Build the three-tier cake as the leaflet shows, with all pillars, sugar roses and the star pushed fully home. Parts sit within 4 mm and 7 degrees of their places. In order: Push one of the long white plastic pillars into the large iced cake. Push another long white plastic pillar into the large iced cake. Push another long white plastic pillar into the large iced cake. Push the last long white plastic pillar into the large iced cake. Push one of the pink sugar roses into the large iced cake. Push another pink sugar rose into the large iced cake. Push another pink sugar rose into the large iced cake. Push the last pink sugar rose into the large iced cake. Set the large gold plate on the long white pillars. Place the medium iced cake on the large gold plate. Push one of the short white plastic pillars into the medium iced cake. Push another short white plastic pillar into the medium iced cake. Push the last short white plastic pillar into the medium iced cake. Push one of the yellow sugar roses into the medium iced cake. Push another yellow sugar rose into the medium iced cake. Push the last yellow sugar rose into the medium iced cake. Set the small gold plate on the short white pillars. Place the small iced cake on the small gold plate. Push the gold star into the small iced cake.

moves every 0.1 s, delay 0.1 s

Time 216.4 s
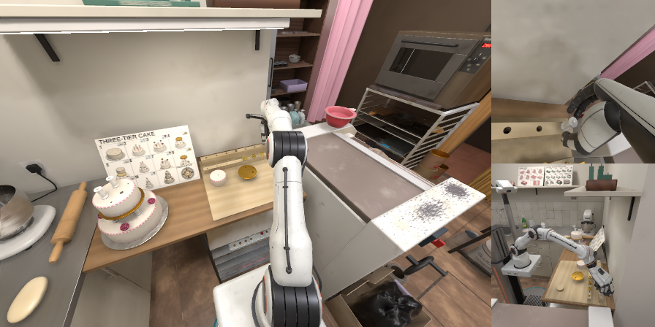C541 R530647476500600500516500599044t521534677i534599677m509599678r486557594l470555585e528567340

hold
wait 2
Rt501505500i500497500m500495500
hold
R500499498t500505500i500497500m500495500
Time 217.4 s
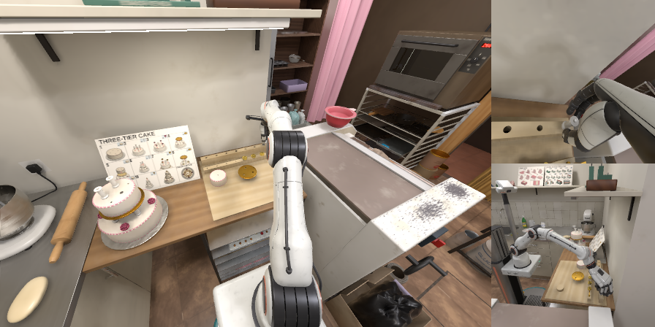C541 R530647476500600500516500599028t522542677i534593677m509589678r486557594l470555585e528567340

Rt500504500i500497500m500495500
Rt500504500i500497500m500495500
Rt500504500i500497500m500495500
Rt500504500i500497500m500495500
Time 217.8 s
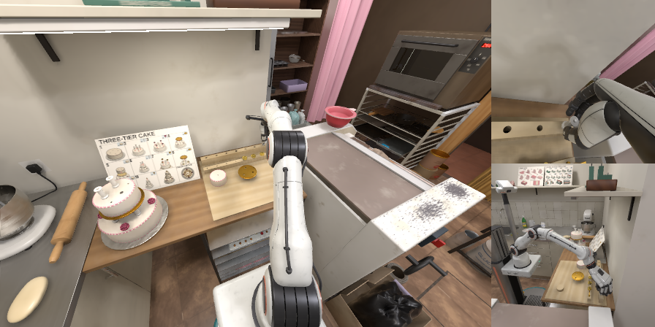C541 R530647476500600500516500599018t522547677i534589677m509583678r486557594l470555585e528567340

Rt500504500i500497500m500495500
Rt499504500i500497501m500495500
Rt499499500i500497501m500495500
Ri500495500m500500499
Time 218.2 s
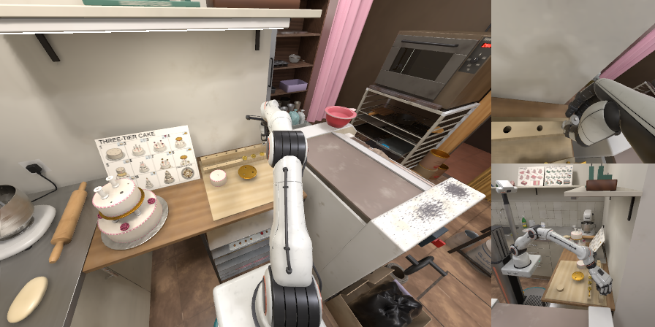C541 R530647476500600500516500599011t522550677i534586678m509578678r486557594l470555585e528567340

Ri500494499m500501499
R500495499i500494500
R500488498i500495500
R499477498i500495500
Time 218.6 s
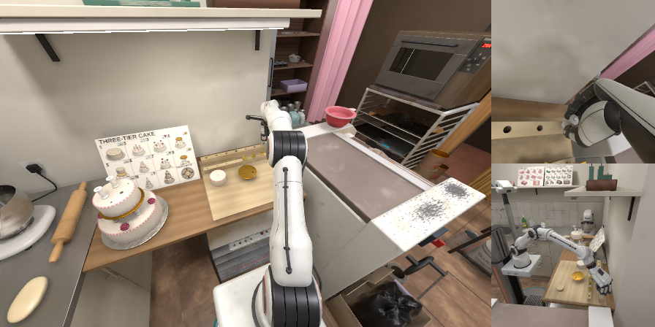C541 R530646476500600500516500599010t521548677i534579678m509578678r486557594l470555585e528566340

R499467498t500503499i499499499
R496461496t501507498i499498499m500498499r500500498l501501498
R491460491t501507498r500500496l501501496
R483463484t501505499r500500496
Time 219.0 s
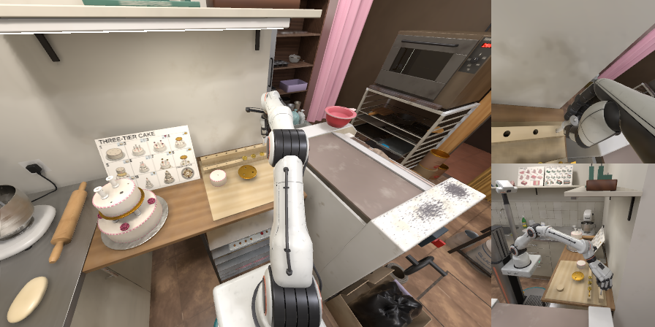C541 R529632475500600500516500599007t521550676i534578678m509578677r486557593l470556584e527563337

R473467475r500500496l500500496
R466472470t501505499i499496498m500498499r500500496l500501497
R463476468499501500500t501506498r500500496l501501497
R462480467t501507498m499497499r500501496l501501497
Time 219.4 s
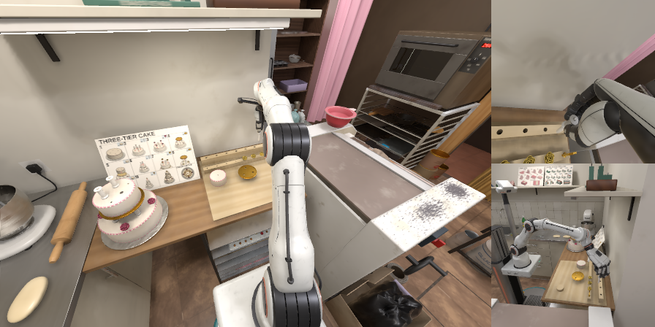C541 R516619465500600501516499599006t521550676i534578678m509578677r486557587l470557579e522552325

R461482466t501508498i499495499r500501496l500501497
R460482465r499501496l500501497
R460482466499501500500m500498499r499501497l500501497
R462483466i498494498r499501497
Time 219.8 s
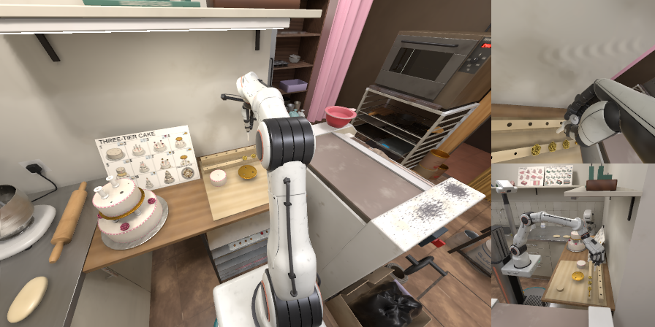C541 R499611450500600501517499598005t521551676i534578678m508577677r486558582l470558575e518544312

R463484463r500502498l500501498
R463485461
R462485463499501500500
R461486465r499502499
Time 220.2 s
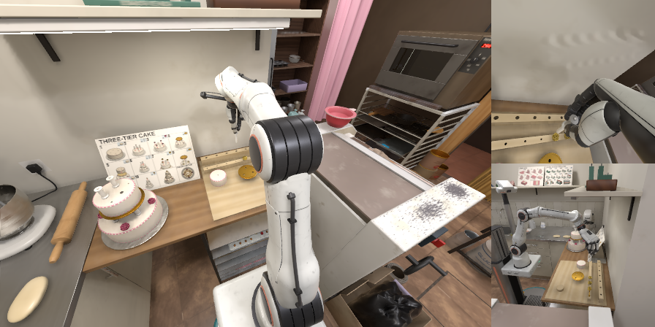C541 R483604434500600501518499598005t521551676i534578678m508576677r486560580l469559572e515539301

R460488466
R462489466498500500500
R461488463
R462487462
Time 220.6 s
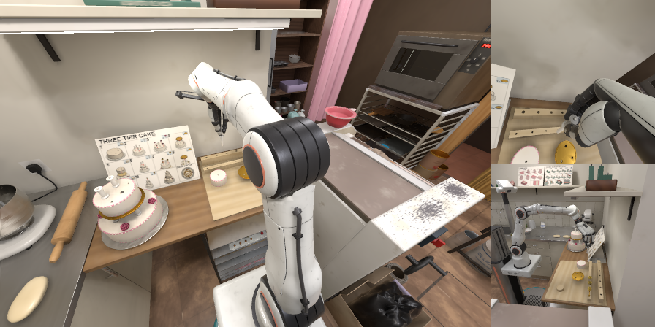C541 R466598420500600501520499598005t521551676i534578678m508576677r485561579l469559572e514536293

R461487462499501500500
R462487464
R461489463
R460490463498500500500
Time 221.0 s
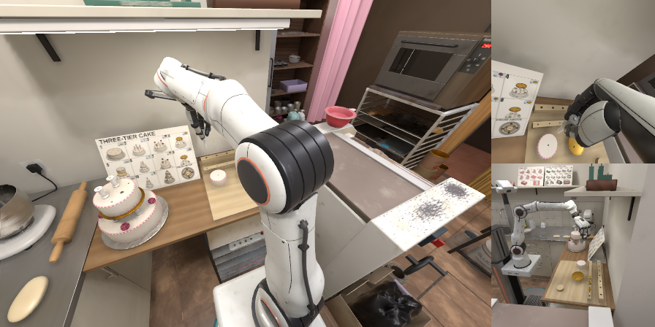C541 R449593403500600501521499598005t520551676i534578678m508576677r485561579l469559572e512536288

R459490464
R458491464
R459492464499501501500
R460492465
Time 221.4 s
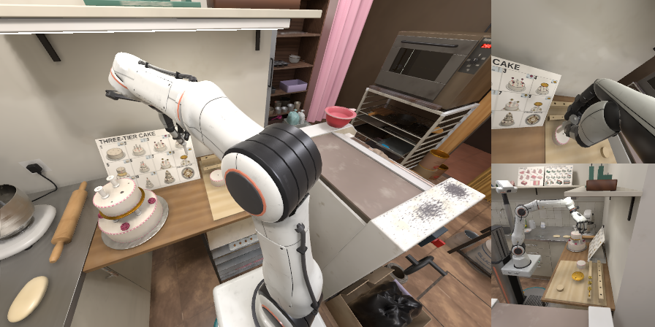C541 R431589388501600501521499598005t520551676i534578678m508576677r485561579l469559572e506536287

R460491465
R461493464499500500500
R461495463499501500500
R461497463
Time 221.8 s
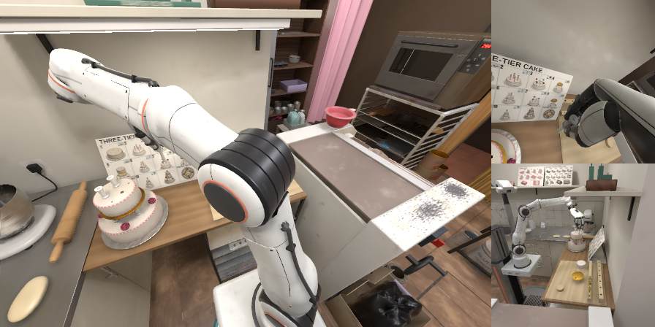C541 R413585372500600501523499597005t520551676i534578678m508576677r485561579l469559572e498539286

R460499464
R461501465
R464504466
R470507470499500500500
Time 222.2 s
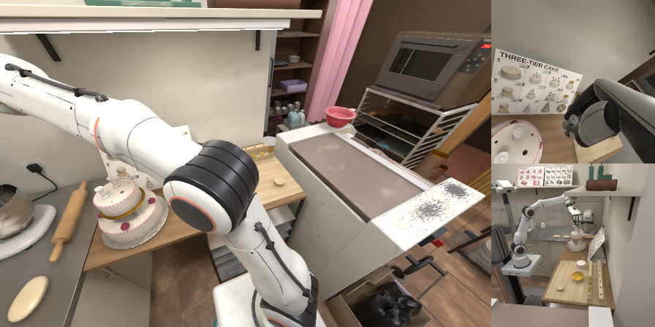C541 R396585357501600501524499597005t520551676i534578678m508576677r485561579l469559572e486544285

R475510476
R482513482499500501500
R490515489
R496514495
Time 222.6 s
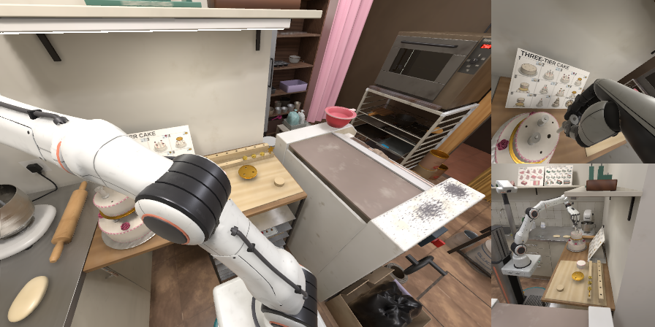C541 R386590347501600501524499597005t520551676i534578678m508576677r485561579l469559572e480547284

R500510498
R501506499t501504499m501500500
Rr500500501l500500501
hold
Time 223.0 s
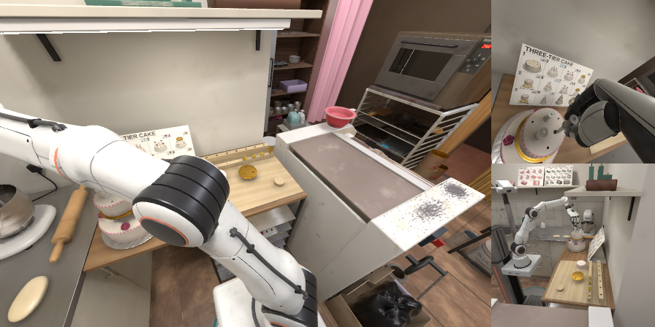C541 R385595346500600500524500597005t520551676i534578678m509577677r485561579l469559572e480547284

Ri499495498l501499501
hold
hold
R502499500
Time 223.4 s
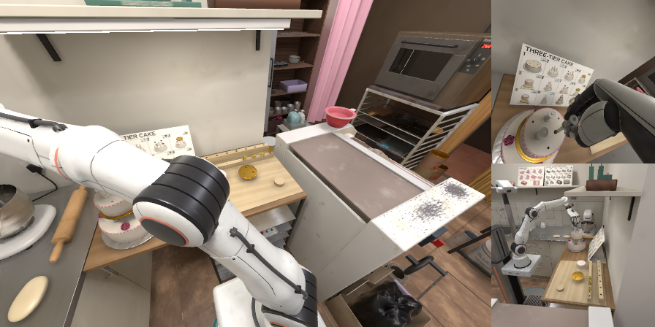C541 R385595346500600500524500597006t520551676i534578678m509577677r486561581l469558573e481547284

R503499500
R504499500
hold
hold
